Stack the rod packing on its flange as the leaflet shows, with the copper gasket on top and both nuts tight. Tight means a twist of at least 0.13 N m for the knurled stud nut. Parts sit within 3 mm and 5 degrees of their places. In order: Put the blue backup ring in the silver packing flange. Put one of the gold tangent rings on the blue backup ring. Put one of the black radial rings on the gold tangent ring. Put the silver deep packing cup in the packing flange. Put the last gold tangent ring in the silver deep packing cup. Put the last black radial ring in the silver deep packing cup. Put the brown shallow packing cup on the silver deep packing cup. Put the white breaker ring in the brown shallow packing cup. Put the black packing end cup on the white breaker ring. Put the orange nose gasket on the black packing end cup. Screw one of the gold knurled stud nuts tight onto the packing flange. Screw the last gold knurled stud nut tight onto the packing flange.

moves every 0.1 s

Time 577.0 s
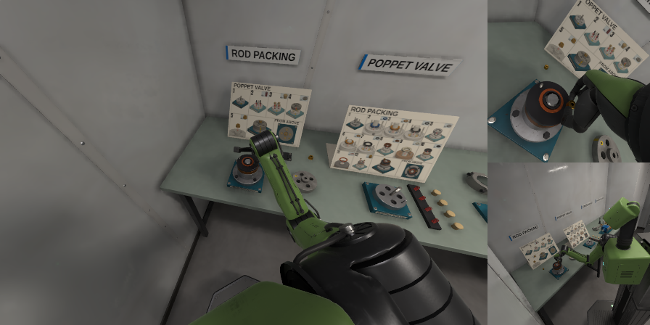C549 R513632369501600501511499599005t518532606i519560608m506545563r490543556e547627295 E474549

R499499500t500505498i501492496
R498499501t500502499i500494497
R498500501t500501499i500495497
R499502500m500500501r500500501
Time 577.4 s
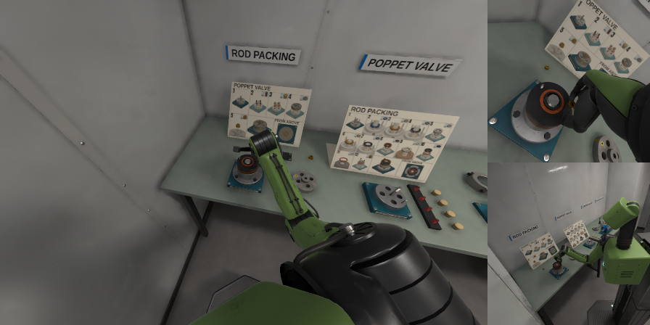C549 R513632369500600500510500599006t518532607i518560608m506545563r490543556e547627295 E474549

R500503500
R500503500t500502499
R500503500t500503498i501494497
R500503499i501493497m500500499
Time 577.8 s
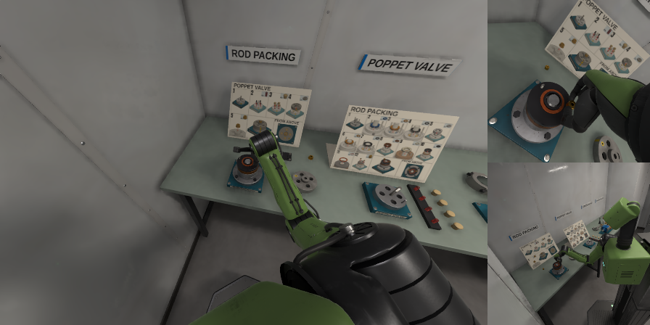C549 R513633369500600501510499599006t518532606i518560608m506545564r490543557e547628295 E474549

R501502500t500504498r500500499
R500501501t500505497i502491496
R500502501t500506497
hold
